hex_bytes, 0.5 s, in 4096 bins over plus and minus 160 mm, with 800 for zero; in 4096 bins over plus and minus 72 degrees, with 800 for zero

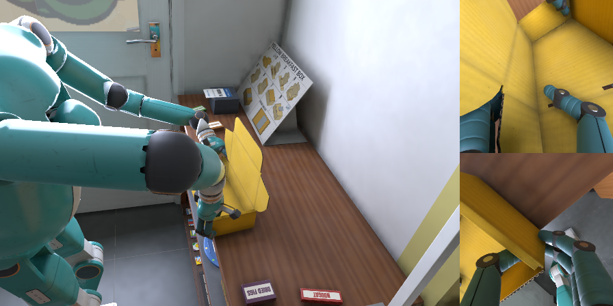R 10 742 619, 6 99 12, -44 14 -89, 4, tips 0 -9 142, 12 11 144, -12 13 145. L 49 749 843, 46 41 -79, -82 55 -18, 30, tips 0 19 142, 12 -30 147, -12 -26 146. Base. Camera 1533, 5 61 79, 100 -8 0

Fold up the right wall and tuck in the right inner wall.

8047F97D287D774811FFF80082B7F88007D07ED8007E67F6800800800800800800B4B800800800800800800800800800800800800
